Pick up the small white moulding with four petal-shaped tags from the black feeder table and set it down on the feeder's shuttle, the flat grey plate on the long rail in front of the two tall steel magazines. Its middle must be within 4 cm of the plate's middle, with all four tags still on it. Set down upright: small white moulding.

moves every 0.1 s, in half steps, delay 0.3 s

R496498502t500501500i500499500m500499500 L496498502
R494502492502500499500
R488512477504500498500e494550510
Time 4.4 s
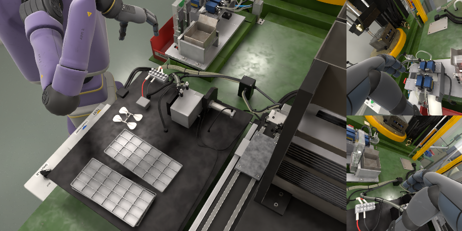C555 R458651434500600500598500521082t517489604i526592607m507592607e408657381 L485657540500600499402500478082t517511604i526408607m507408607e433654590

R484522459511498499500t500506501i500495500m500495500e480580514
R482532442521498498500t500507501i500494500m500494500e465602524
R480538434530500496500t500508501i500488500m500488500e450604530
R476540431531500495500t500507500i500488500m500488500e438588529
R476540431531500495500t500512500i500488500m500488500e432568525
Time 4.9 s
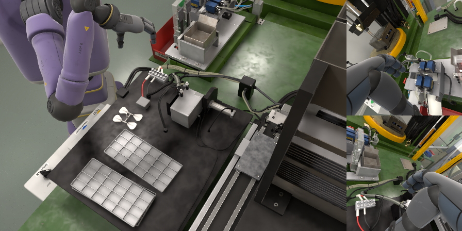C555 R456655427501600507597497522079t517493605i526588607m507588607e406668383 L484657540500600499402500478082t517511604i526408607m507408607e433654590

R477540433534498496500t500512500i500488500m500488500e430550522
R478540435534498496500t500513500i500488500m500488500e431536519
R478542435533500495500t500512500i500488500m500488500e435526517
R478546435531500495500t500510500i500489500m500489500e437516514
R478546435532498497500t500509500i500495500m500495500e443504506
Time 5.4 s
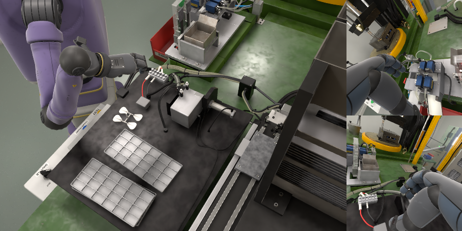C555 R451667408505592538597486520046t517509606i526570607m507570607e389691391 L484657540500600499402500478082t517511604i526408607m507408607e433654590

R479548437534498496500t500501499i500497499e453498504
R480550438533500495500t501511497i500490497m500494498e472504507
R480554443533500495500t500502499i500497499m500498499
R480558447534498496500t501511498i500492497m500496499
R486560458528498497500t499496501i500502501m500503501e495498498
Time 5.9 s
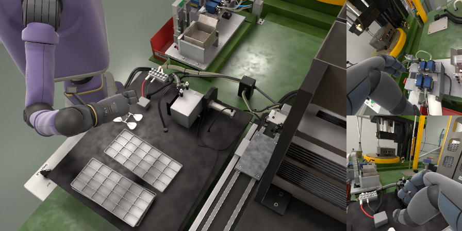C555 R446678392508577563596477516022t517521605i526559607m507559607e373695394 L484657540500600499402500478082t517511604i526408607m507408607e433654590

R490560471519500497500t500503500i500497500m500500501e493494495
R492550484511500499500t499495502i500504502m500504502
R496536496i500503501m500503501
R498520501
R498506501
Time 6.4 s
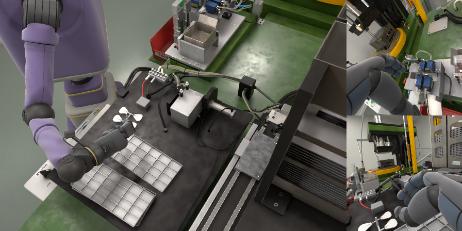C555 R442696379511555583595469508012t517526604i526555606m507555606e371696396 L484657539500600499402500478082t517511604i526408607m507408607e433654590

hold
hold
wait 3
R495494503
R495492503
hold
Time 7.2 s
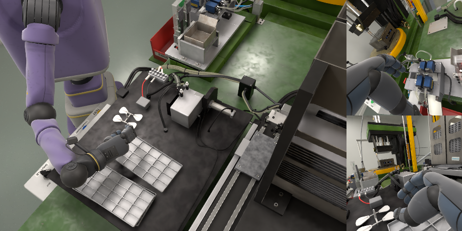C555 R442700379511555583595469508019t517523606i526558607m507558607e372697396 L484657540500600499402500478082t517511604i526408607m507408607e433654590

hold
hold
R498498519
R498498537
R494500550
R493502557
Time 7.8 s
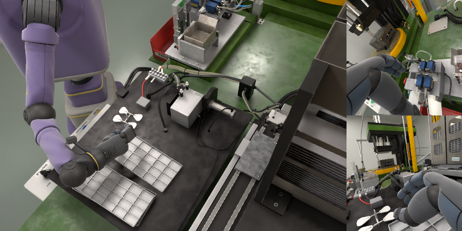C555 R441700379511555583595469508019t517523606i526558607m507558607e372697396 L484657540500600499402500478082t517511604i526408607m507408607e433654590

R493506557
R495510552
R495518543
R495522534
R496522522
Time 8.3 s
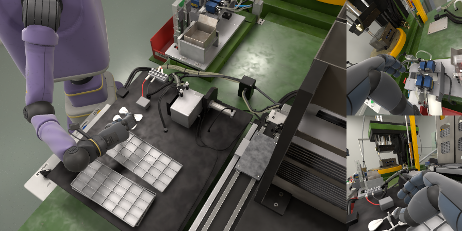C555 R441701392511555583595469508019t517523606i526558607m507558607e367703404 L484657540500600499402500478082t517511604i526408607m507408607e433654590

R496520513
R495516507
R496512504
hold
hold
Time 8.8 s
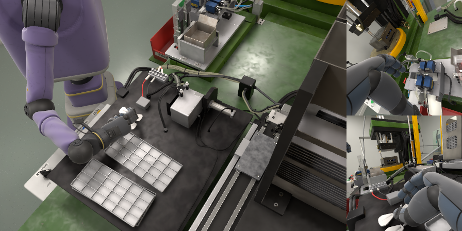C555 R440707399511555583595469508019t517523606i526558607m507558607e364707410 L484657540500600499402500478082t517511604i526408607m507408607e433654590

R498498501
hold
Rt500502500i500499500m500499500
R497496504t501506499i500496499m500498499
R498498505t500506500i500495500m500495500
Rt500505500i500495500m500495500
Rt500504500i500495500m500495500
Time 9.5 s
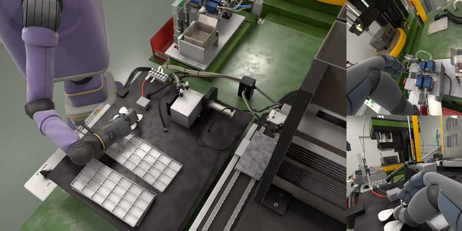C555 R440709400511555583595469508019t517523606i526558607m507558607e364707411 L484657539500600499402500478082t517511604i526408607m507408607e433654590

Rt500504500i500495500m500495500
Rt500504500i500495500m500495500
Rt500504500i500495500m500495500
Rt500505500i500495500m500495500
Rt500503499i500498499m500500499
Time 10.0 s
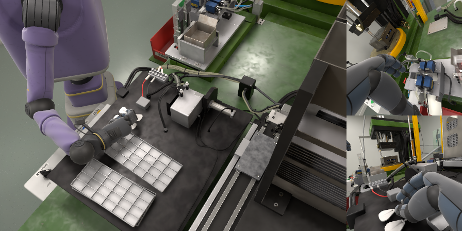C555 R440709400511555583595469508004t517531606i526550606m507550606e364708411 L484657540500600499402500478082t517511604i526408607m507408607e433654590

R498494501t500504498m500500499
R496486502t500506498i500496498m500498499
R497476504t500506498m500496499
R497464504
R498452501
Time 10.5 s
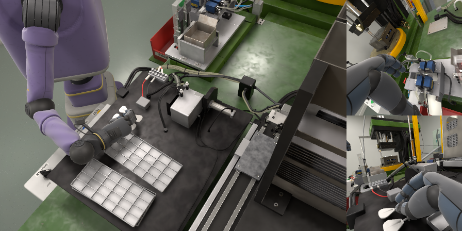C555 R440709400511555583595469508000t517533606i526547607m507547607e364708411 L484657540500600499402500478082t517511604i526408607m507408607e433654590

R498446501
R496450502
R496468502
hold
R499496503
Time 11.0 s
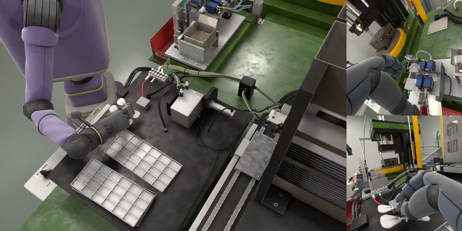C555 R440699400511555583595469508000t518534605i526546607m507546607e363706409 L484657540500600499402500478082t517511604i526408607m507408607e433654590

hold
R498494501
R504478498499502498500
R515460495499506498500t498505498
R533448486496514497500
R551442477495522494500
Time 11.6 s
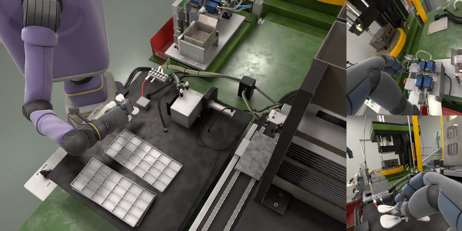C555 R441695400511555583595469508000t518534605i526546607m507546607e364705407 L484657540500600499402500478082t517511604i526408607m507408607e433654590

R564446472491528491500
R571454468488532490500
R575464467488534490500
R575474467488534490500
R578480467487534491500
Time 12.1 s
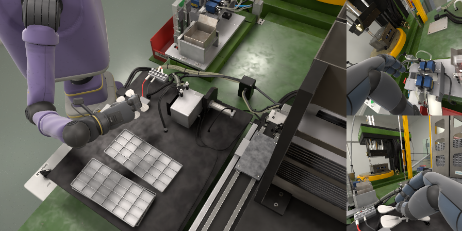C555 R452683395526558578594465495000t518534605i526546606m507546607e370702402 L484657539500600499402500478082t517511604i526408607m507408607e433654590

R578484467486534494500
R576488468486534494500
R577492470486536494500
R582496467489536496500
R589500464492536497500
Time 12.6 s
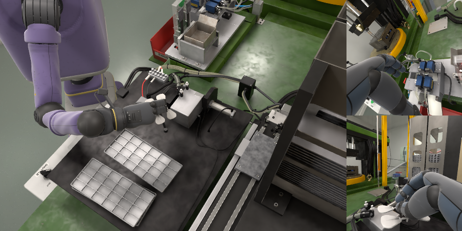C555 R472677386549563560586457473000t518534605i526546606m507546606e380699398 L484657540500600499402500478082t517511604i526408607m507408607e433654590

R594506459495534498500
R594510459497534499500
R590512461500534500500
R588514462500534500500t497505499
R589518464500534500500
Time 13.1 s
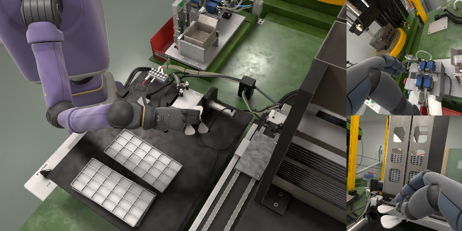C555 R496676375567565535573451452000t518534605i526546606m507546606e393695395 L484657540500600499402500478082t517511604i526408607m507408607e433654590

R588520467500532500500
R585526468498524501500
R576532473498516501500
R556530478
R536526486500504500500
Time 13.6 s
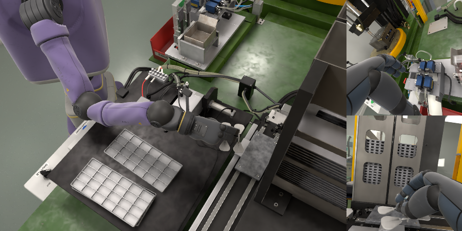C555 R525681362575565511553451431000t517534606i526546607m507546607e415691401 L485657540500600499402500478082t517511604i526408607m507408607e433654590

R514514493
hold
hold
hold
hold
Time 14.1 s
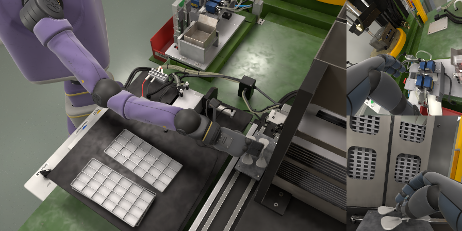C555 R539688356575566504547451427000t517534606i526546607m507546607e429683405 L485657539500600499402500478082t517511604i526408607m507408607e433654590

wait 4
R500504504503496496500
R504510507505494493500
R503510505
R500508504
R497508504502500499500
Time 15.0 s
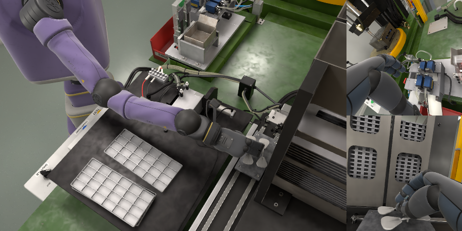C555 R539689356576565506548451427000t517534606i526546607m507546607e429683405 L484657540500600499402500478082t517511604i526408607m507408607e433654590

R496504504
R496500504
hold
hold
hold
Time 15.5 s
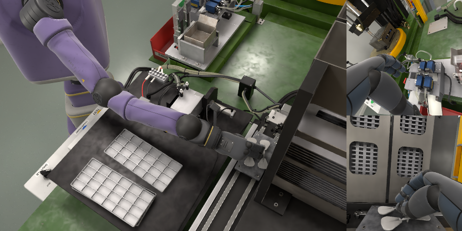C555 R540693357577563508547451427000t517534606i526546607m507546607e430683405 L484657540500600499402500478082t517511604i526408607m507408607e433654590

hold
R497494504
hold
hold
hold
Rt499502499i500498499m500499499
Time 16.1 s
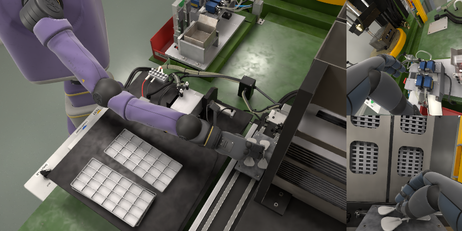C555 R540693357577563508547451427000t517534606i526546607m507546607e430683405 L484657540500600499402500478082t517511604i526408607m507408607e433654590

Rt500501500i500500501m500500501
Rt500498500i500502500m500502500
Rt500496500i500504500m500504500
Rt499489500i500510500m500511500
Rt499490499i500509499m500510499
Rt499494499m500506499
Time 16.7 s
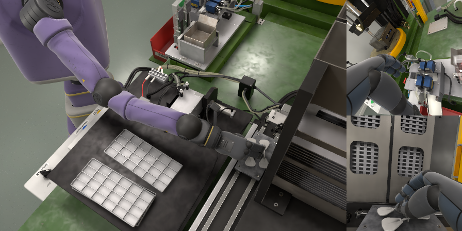C555 R540693357577563508547451427000t518533606i526547607m507547607e430683405 L484657540500600499402500478082t517511604i526408607m507408607e433654590

Rt500498500i500501500
hold
hold
R495490503
R493482504499498498500
R491472505
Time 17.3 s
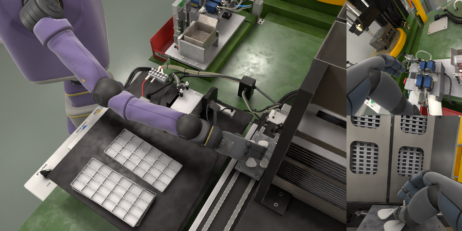C555 R540693357577563508547451427018t517523606i526557606m507557606e430683405 L484657540500600499402500478082t517511604i526408607m507408607e433654590

R487462505
R477454507
R462448510
R448450513t500495500i500505500m500505500
R432454516
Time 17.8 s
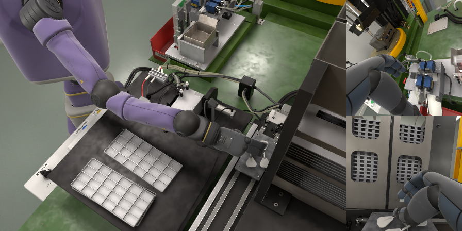C555 R538687357578562509548451427018t517523606i526557606m507557606e428683404 L484657540500600499402500478082t517511604i526408607m507408607e433654590

R424464518t500490500i500510500m500510500
R426472517t500486500i500513500m500513500
R436478515t500491500i500508500m500508500
R450484512t500490500i500509500m500509500
R467490510
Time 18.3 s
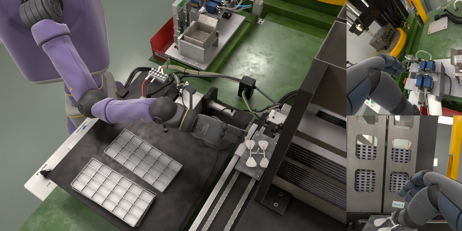C555 R522676361578562509547451427033t517516606i526565607m507565607e416691401 L484657540500600499402500478082t517511604i526408607m507408607e433654590

hold
hold
hold
hold
R496496502
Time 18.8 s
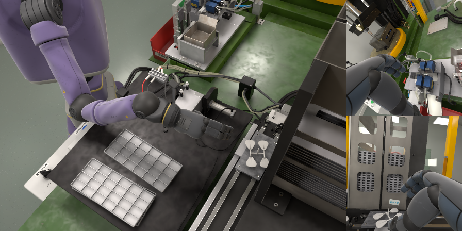C555 R513673363578562509548451427056t517504606i526576607m507576607e408696401 L484657540500600499402500478082t517511604i526408607m507408607e433654590

hold
hold
hold
hold
hold
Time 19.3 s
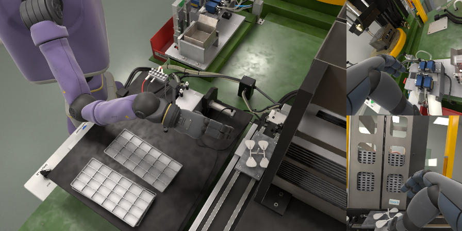C555 R513673363578562509548451427057t517504606i526576607m507576607e408696401 L484657539500600499402500478082t517511604i526408607m507408607e433654590

hold
hold
hold
hold
hold
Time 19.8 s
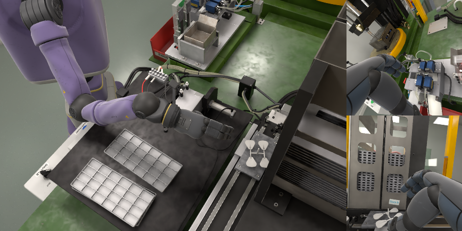C555 R513673363578562509548451427057t517504606i526576607m507576607e408696401 L484657539500600499402500478082t517511604i526408607m507408607e433654590

done
